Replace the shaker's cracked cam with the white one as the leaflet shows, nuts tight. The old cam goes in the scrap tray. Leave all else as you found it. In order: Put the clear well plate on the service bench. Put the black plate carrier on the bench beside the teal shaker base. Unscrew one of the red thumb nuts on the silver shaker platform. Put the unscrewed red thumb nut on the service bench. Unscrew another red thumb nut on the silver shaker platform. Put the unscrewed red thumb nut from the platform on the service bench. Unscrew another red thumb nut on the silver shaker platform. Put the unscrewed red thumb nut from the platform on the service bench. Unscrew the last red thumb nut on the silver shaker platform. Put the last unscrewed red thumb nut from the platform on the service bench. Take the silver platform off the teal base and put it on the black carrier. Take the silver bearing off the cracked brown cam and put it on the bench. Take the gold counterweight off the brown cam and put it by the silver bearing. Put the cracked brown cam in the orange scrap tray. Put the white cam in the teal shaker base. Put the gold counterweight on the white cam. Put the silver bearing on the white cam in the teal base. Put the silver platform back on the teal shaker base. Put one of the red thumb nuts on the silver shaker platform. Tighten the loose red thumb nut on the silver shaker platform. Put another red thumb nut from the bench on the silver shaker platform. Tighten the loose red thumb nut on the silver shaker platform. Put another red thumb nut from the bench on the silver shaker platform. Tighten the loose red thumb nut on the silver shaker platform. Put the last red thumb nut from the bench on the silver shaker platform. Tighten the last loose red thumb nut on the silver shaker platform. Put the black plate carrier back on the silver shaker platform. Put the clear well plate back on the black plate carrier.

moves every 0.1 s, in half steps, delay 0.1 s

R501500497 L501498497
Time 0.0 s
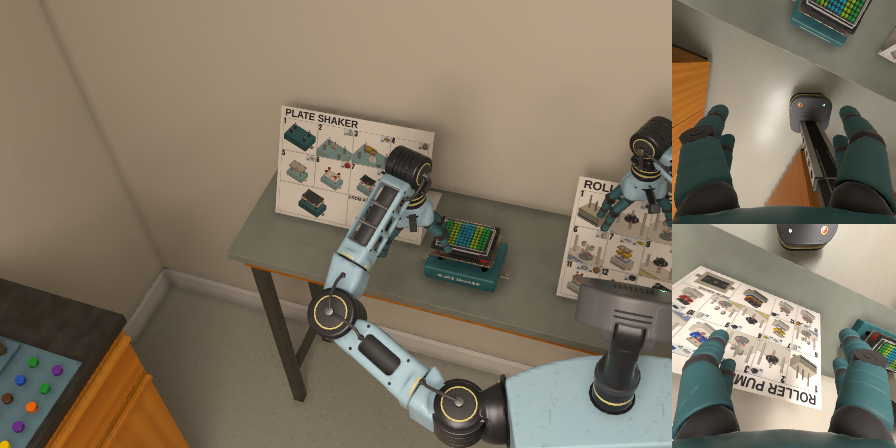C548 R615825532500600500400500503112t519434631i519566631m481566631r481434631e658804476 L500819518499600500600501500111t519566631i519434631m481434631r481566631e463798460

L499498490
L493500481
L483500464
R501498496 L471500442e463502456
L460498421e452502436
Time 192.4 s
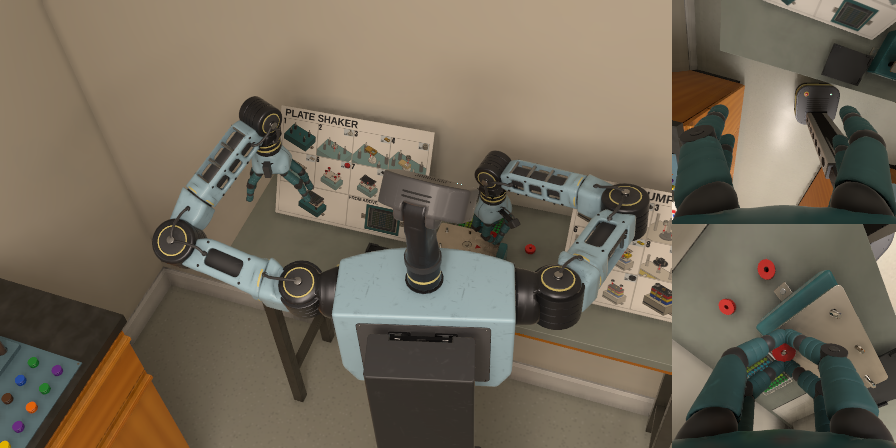C548 R546877571500600500419500442000t519497630i519505631m481504630r481495630e606814523 L427819564499600500599501488111t519566631i519434631m481434631r481566631e383800512

R501498497500354500500
R501498497501354502500t500531474
R501498497500354500500
R501500497500356500500
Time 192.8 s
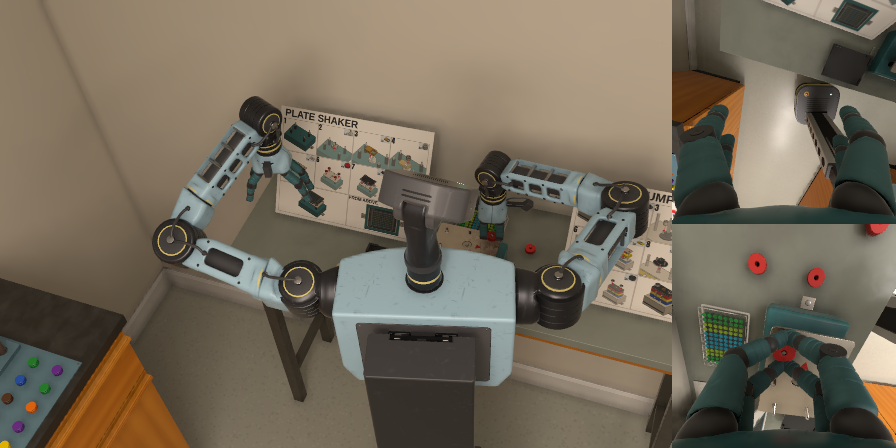C548 R547877570500600499501499400000t519500627i519505632m481504630r481495630e606813523 L427819564499600500599501488111t519566631i519434631m481434631r481566631e383800512

R501500497500356500500i500452444
R501500497500354500500
R501500497501354502500e500494500
R501500497501354502500
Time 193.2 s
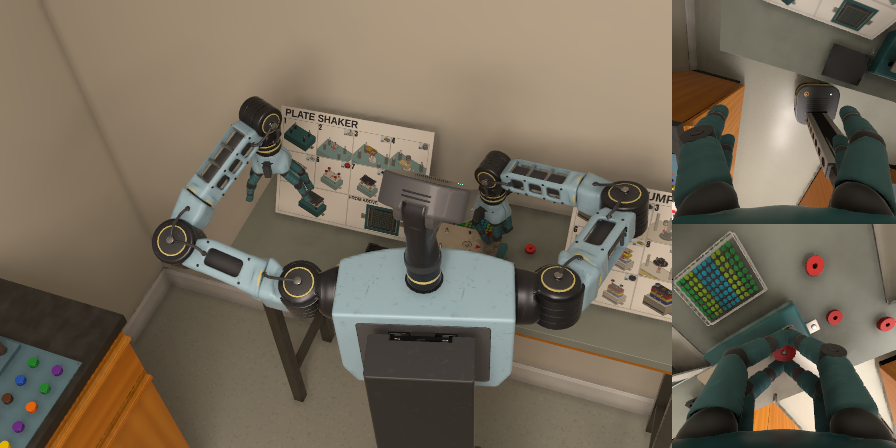C548 R547877570500600499576499435000t519500627i519506632m481504630r481495630e606813523 L427819564499600500599501488111t519566631i519434631m481434631r481566631e383799512

R501500497500354500500
R503500496500354500500i500451443
R501500497500354500500
R501500497500356500500i500451442
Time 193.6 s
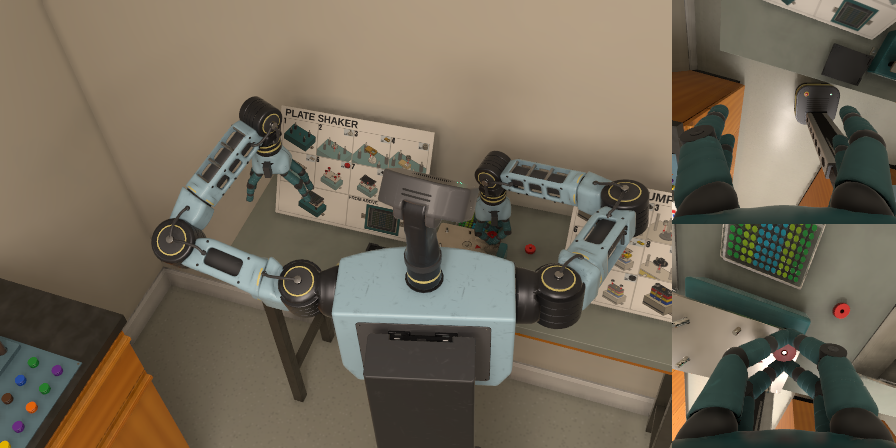C548 R548877570501600500600499505000t519500627i519506632m481504630r481495630e605812523 L427819564499600500599501488111t519566631i519434631m481434631r481566631e383799512

R501500497500356500500
R501500497500354500500
R501500497500354500500e497490504
R502500499500354500500
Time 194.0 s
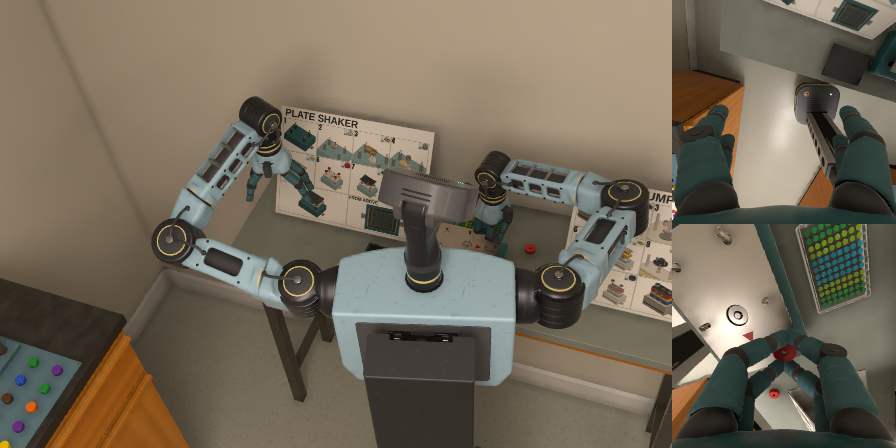C548 R548877571501600500563499578000t519500627i519507633m481504630r481495630e606812523 L427819564499600500599501488111t519566631i519434631m481434631r481566631e383799512

R502500499500354500500
R501498497498354501500
R501498497498354501500
R501500497500380500500
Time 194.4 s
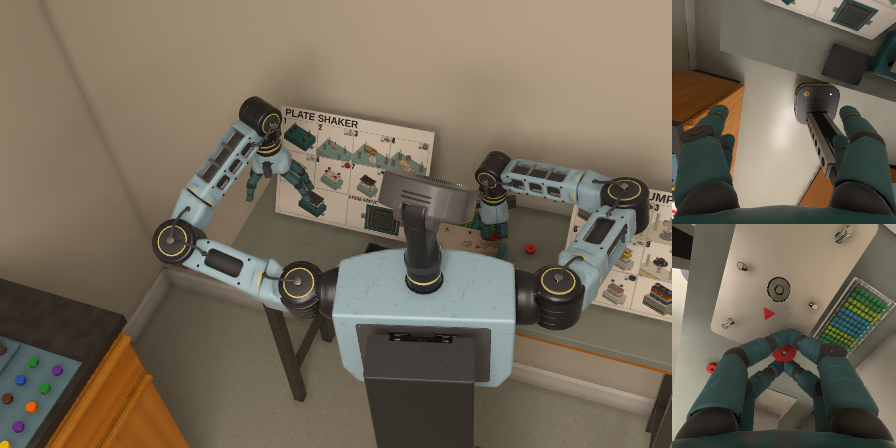C548 R548877572500600501482499598000t519500627i519507633m481504630r481495630e606811523 L427819564499600500599501488111t519566631i519434631m481434631r481566631e383800512

R499500498500426500500
hold
hold
hold
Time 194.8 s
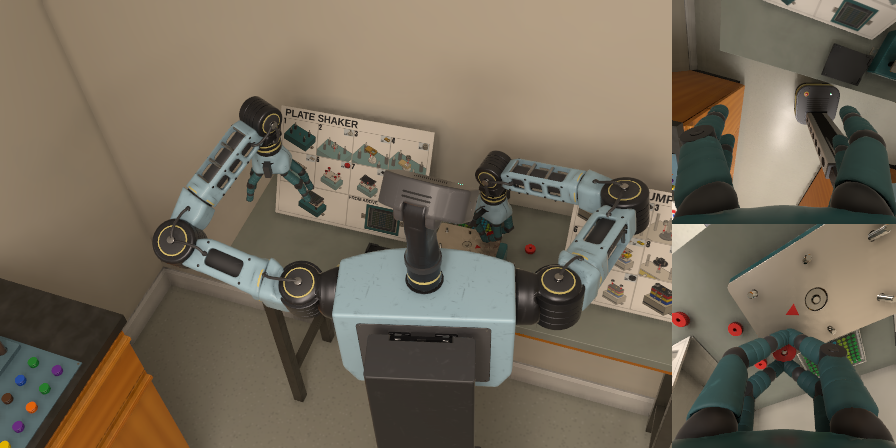C548 R547877572500600500434500575000t519500627i519507633m481504630r481495630e605811523 L427819564499600500599501488111t519566631i519434631m481434631r481566631e383800512

hold
R501500497500504500500t499527478i500453449m500457455r500544454
R501500497500510500500t499513491i500467474m500472478r500529478
R501500497500526500500t499494501i500495494m500498497r500502497
R501500497500546500500t500487504i500506499m500509501r500491501
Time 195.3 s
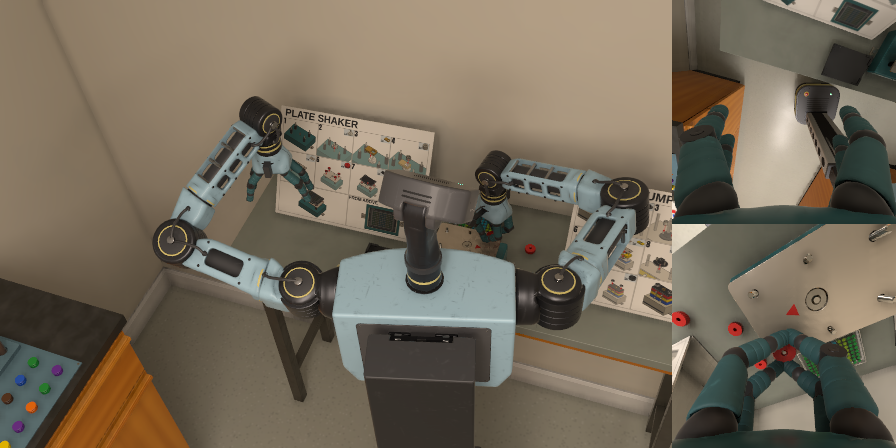C548 R547877572500600500435500576000t519500627i519507633m481504630r481495630e605811523 L427819564499600500599501488111t519566631i519434631m481434631r481566631e383800512

R501498497500582500500i500507499
R501498497502612499500t500489503i500509501
R501500497502634499500t500495501m500505501e500498500
R501500497500642500500t500499500m500502500
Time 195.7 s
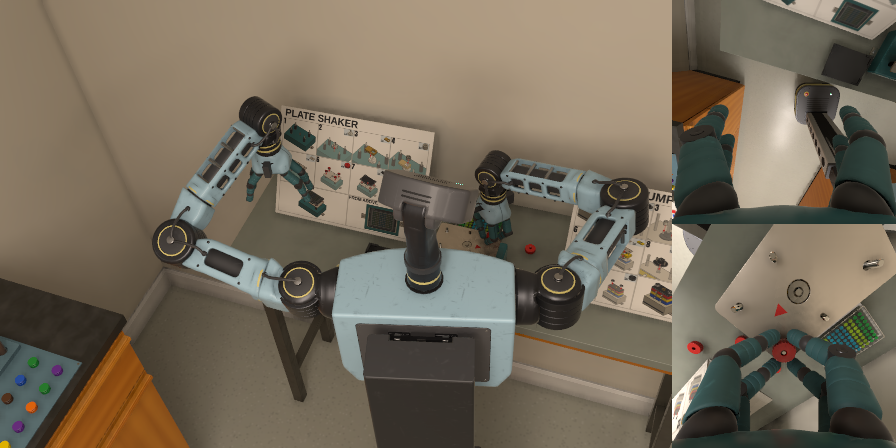C548 R548877572501600500480500598010t519486631i519513631m481512631r481487631e605811523 L427819564499600500599501488111t519566631i519434631m481434631r481566631e383800512

R501500497500644500500
R501500497500644500500
R501500497502644499500
R501498497502644499500i500499500
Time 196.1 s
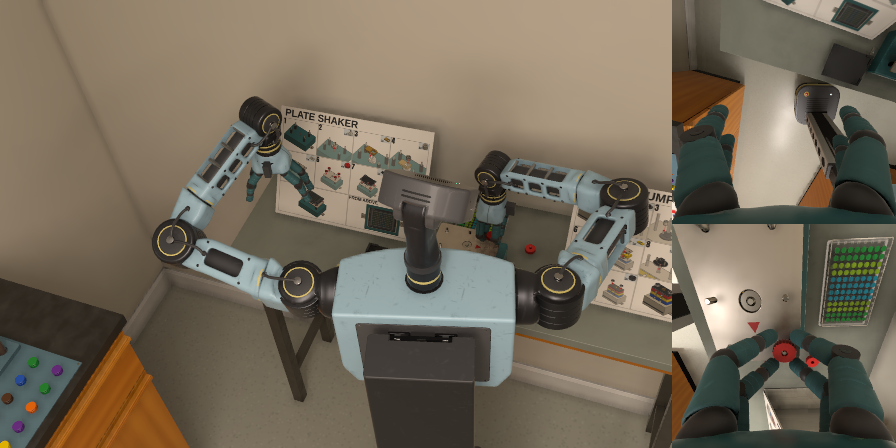C548 R548877571501600500560500580012t519486631i519514631m481514631r481487631e605812523 L427819564499600500599501488111t519566631i519434631m481434631r481566631e383800512

R503498496502644499500e500502500
R504498498501644502500
R502500499501644502500
R501498497500644500500
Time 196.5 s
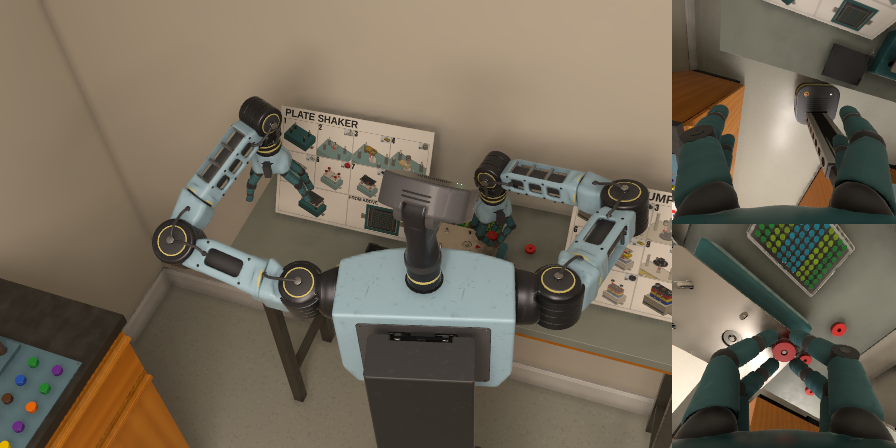C548 R548877570500600500600500508011t519486631i519513631m481514631r481487631e606812523 L427819564499600500599501488111t519566631i519434631m481434631r481566631e383800512

R501500497500644500500e498502501
R501500497500644500500
R501500497500644500500
R501498497500644500500
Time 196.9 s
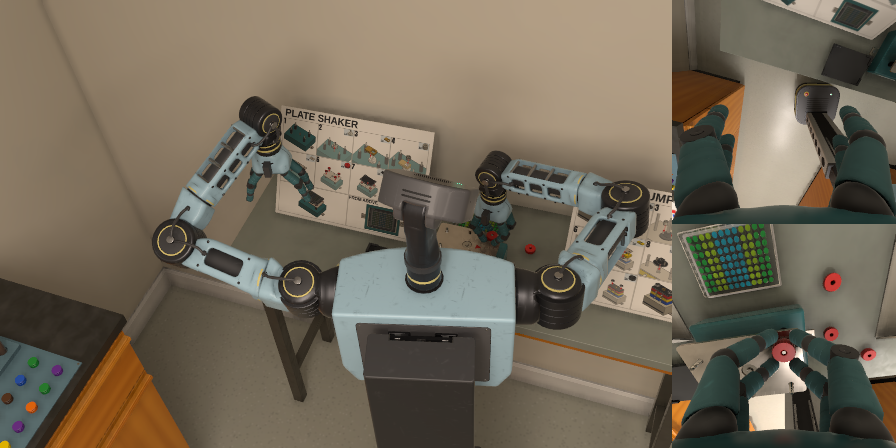C548 R547877570500600499579500438011t519486631i519513631m481514631r481487631e606813523 L427819564499600500599501488111t519566631i519434631m481434631r481566631e383799512

R501498497500644500500e495498504
R501498497500644500500
R501498497500644500500
R501498497500646500500
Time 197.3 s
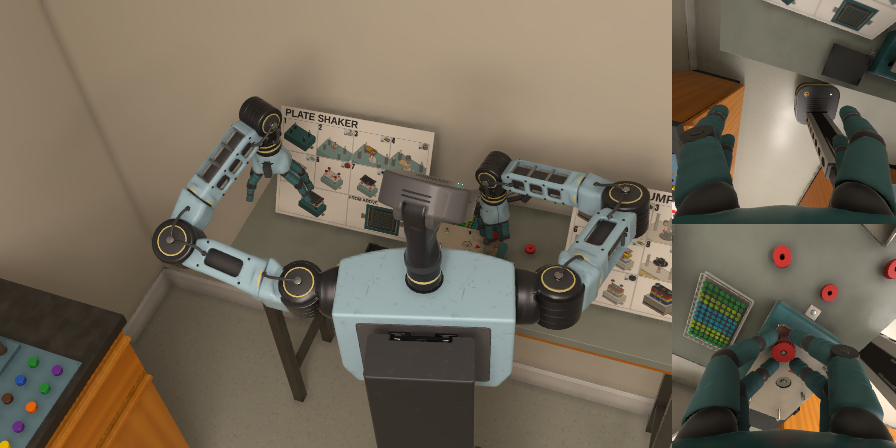C548 R547877570499600500495500400011t519486631i519513631m481514631r481487631e606813523 L427819564499600500599501488111t519566631i519434631m481434631r481566631e383800512

R501500497500646500500
R501500497500644500500
R502500499500644500500
R502500499500644500500
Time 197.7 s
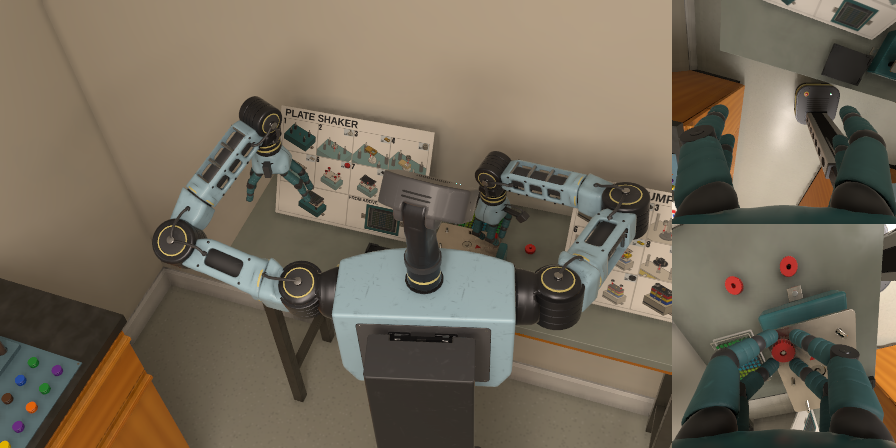C548 R546877571500600500422500438011t519486631i519513631m481514631r481487631e606814523 L427819564499600500599501488111t519566631i519434631m481434631r481566631e383800512

R502500499500644500500e498502501
R501498497500636500500
R501498497501598502500
hold
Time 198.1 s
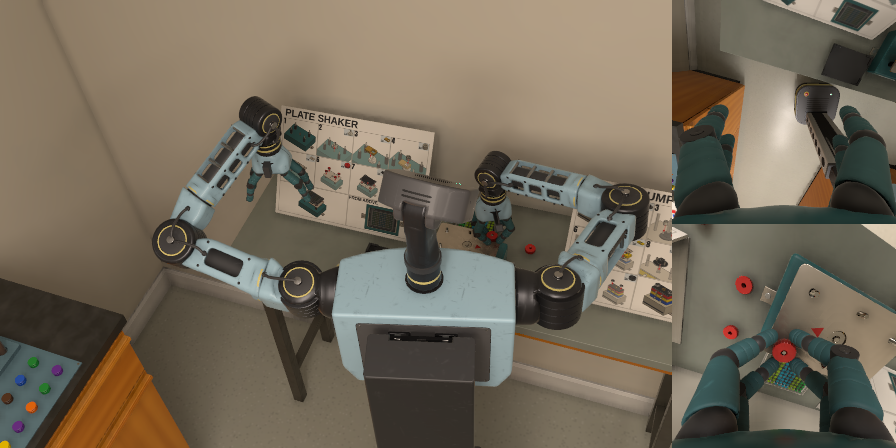C548 R547877572500600500400500506011t519486631i519513631m481514631r481487631e606815523 L427819564499600500599501488111t519566631i519434631m481434631r481566631e383799512

hold
hold
R503500496500500500500
hold
Rt500505500i500496500m500495500r500505500
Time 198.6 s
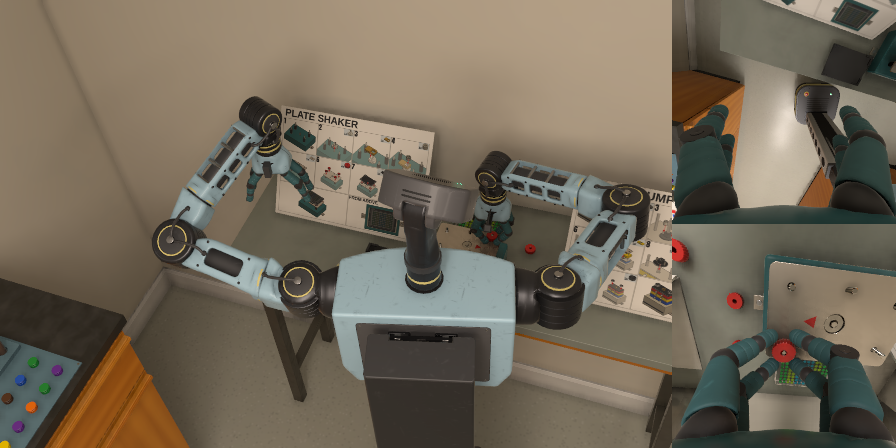C548 R547877572500600501404499528011t519486631i519513631m481514631r481487631e606815522 L427819564499600500599501488111t519566631i519434631m481434631r481566631e383799512

hold
Ri500496500r500505500
R501498497500498500500t500505500i500496500m500495500r500505500
Rt500505500i500496500m500495500r500505500
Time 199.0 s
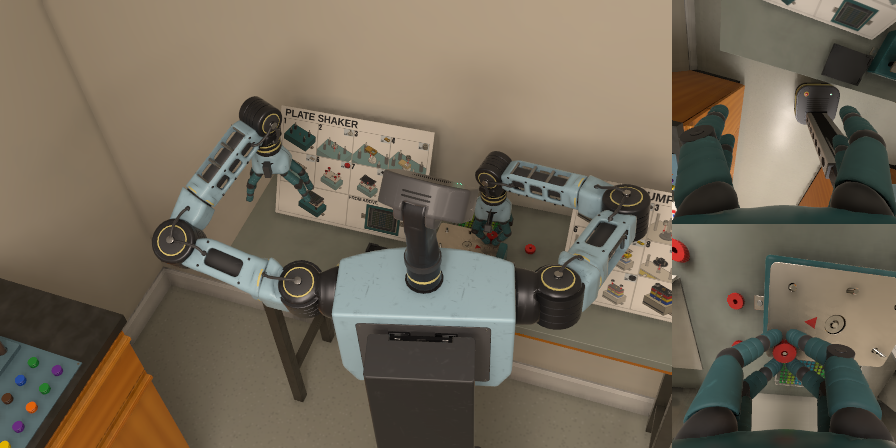C548 R547877571500600501404500528001t519492631i519509631m481509631r481492631e606815522 L427819564499600500599501488111t519566631i519434631m481434631r481566631e383799512

R501498497500496500500i500496500m500500499
R501500497500488500500t500505497i500492496m500490495r500510495
R501500497500474500500t500515491i500477486m500475485r500525485
R501500497500444500500t500518489i500472482m500471482r500529481
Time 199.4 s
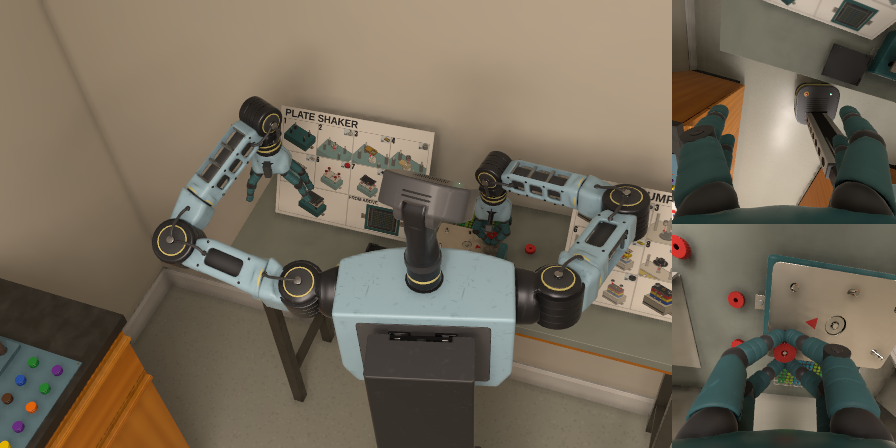C548 R547877572500600501403500524000t519495631i519507631m481507630r481495631e606815522 L427819564499600500599501488111t519566631i519434631m481434631r481566631e383799512

R501498497500406500500t500521487i500468477m500467477r500532476
R501498497500376500500t499524484i500464472m500464472r500536470
R500498496500360500500t499527481i500460466m500462467r500538465
R500498496500356500500t499529477i500458459m500460460r500541458
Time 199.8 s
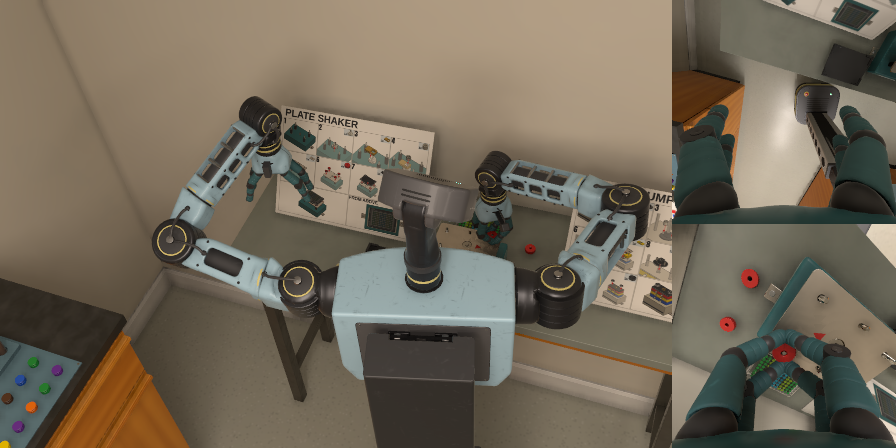C548 R546878571500600500405500470000t519498629i519504630m481503629r481497630e606815522 L427819564499600500599501488111t519566631i519434631m481434631r481566631e383799512

R501498497500354500500t500530475i500457454m500458455r500543452e497490504
R501498497500354500500t500531473i500456450m500457451r500545448
R501498497500354500500
R501498497500356500500t499530474r500545448
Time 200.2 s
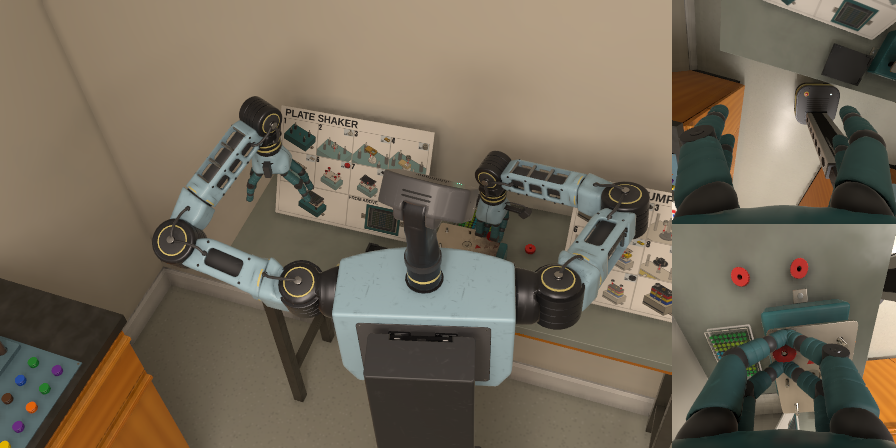C548 R546878571500600499460499408000t519499628i519505630m481503629r481496630e606814523 L427819564499600500599501488111t519566631i519434631m481434631r481566631e383800512

R501498497500354500500
R501498497501354502500
R501498497501354502500
R503498496501354502500r500546447e502492499
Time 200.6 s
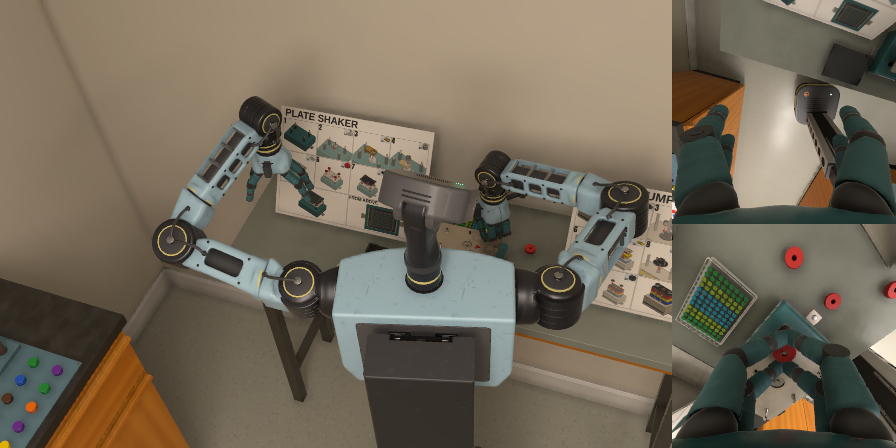C548 R547877570500600499543499410000t519499628i519506631m481503629r481496631e606813523 L427819564499600500599501488111t519566631i519434631m481434631r481566631e383800512

R503498496502354499500i500454448
R503498496502354499500
R501498497500356500500m500460456
R501498497500356500500r500546446
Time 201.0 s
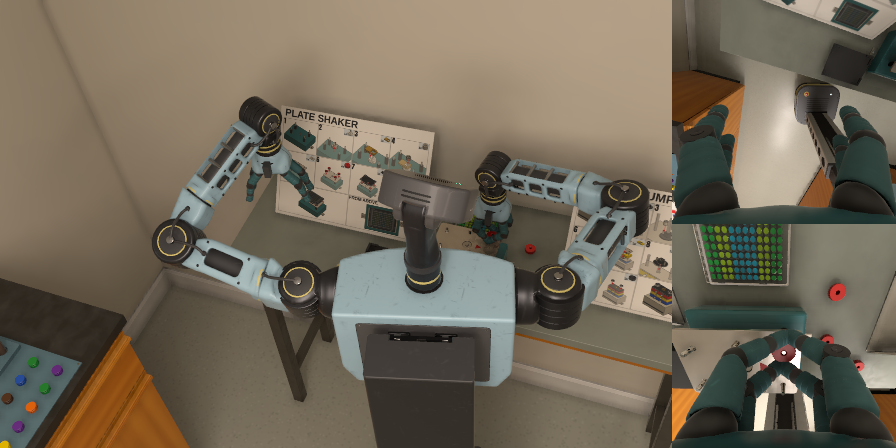C548 R548877570501600500599499483000t519499627i519507631m481500627r481495631e606812523 L427819564499600500599501488111t519566631i519434631m481434631r481566631e383799512

R501498497500354500500
R501498497500354500500
R501498497500354500500e500494500
R501500497500354500500
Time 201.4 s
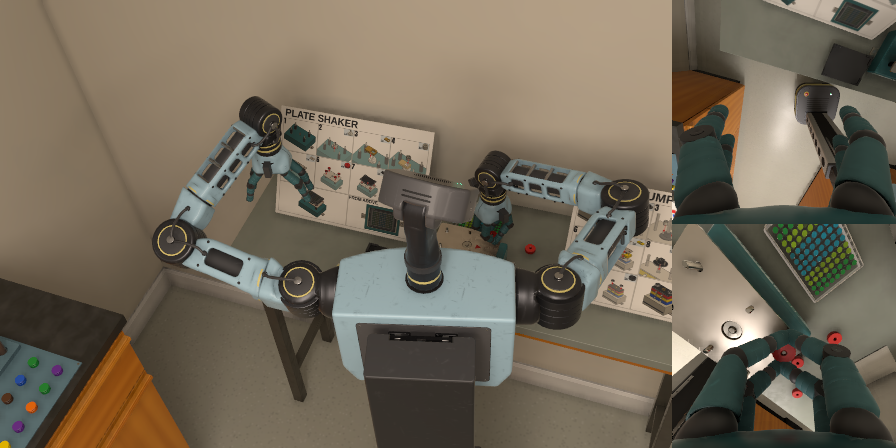C548 R548877571501600500584499555000t519499627i519507631m481500627r481495632e606812523 L427819564499600500599501488111t519566631i519434631m481434631r481566631e383799512

R501500497501354502500r500547445
R501500497500354500500
R501500497500354500500
R501498497500354500500
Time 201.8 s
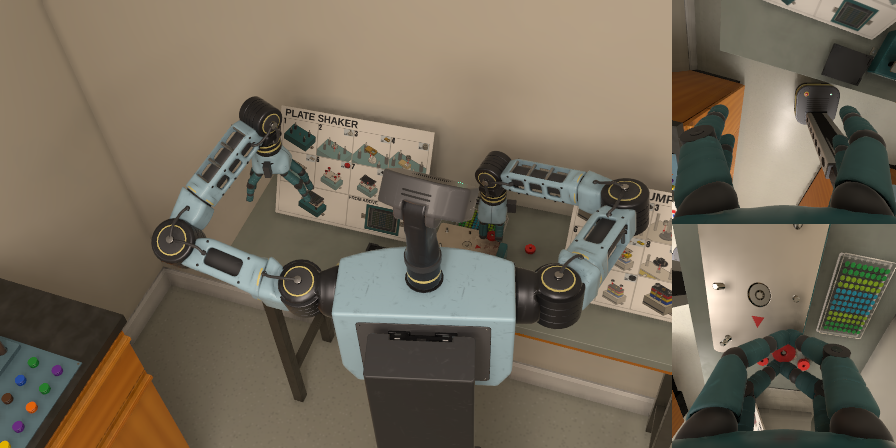C548 R548877571501600501514499599000t519499627i519507631m481500627r481494632e606811523 L427819564499600500599501488111t519566631i519434631m481434631r481566631e383799512

R501498497498354501500r500548444
R501500497498380501500
R501500497500426500500
hold
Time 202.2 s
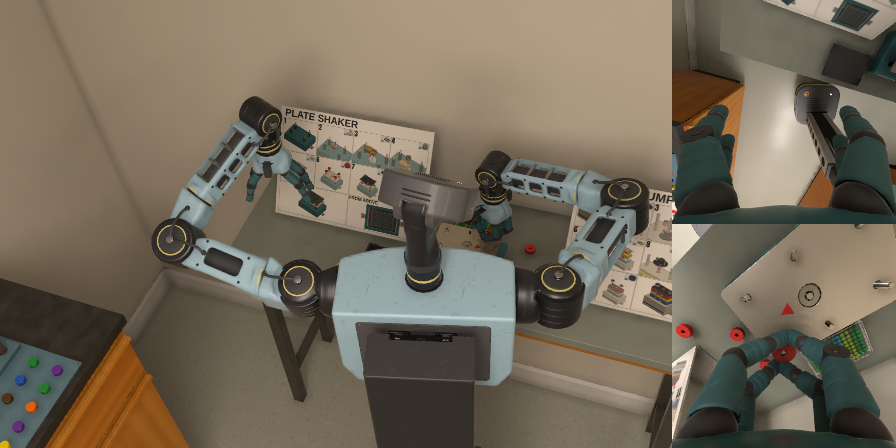C548 R547877572500600500440500580000t519499627i519507631m481500627r481493632e606811523 L427819564499600500599501488111t519566631i519434631m481434631r481566631e383799512

Rt500528477i500454451m500462459r500547447
Rt500524482i500458460m500466468r500544457
Rt499521486i500461467m500469474r500541464
Rt499521486i500461468m500470475r500541465
R500498496500504500500t499514491i500469478m500478484r500533475
R501498497500510500500t500500499i500488493m500497498r500513491
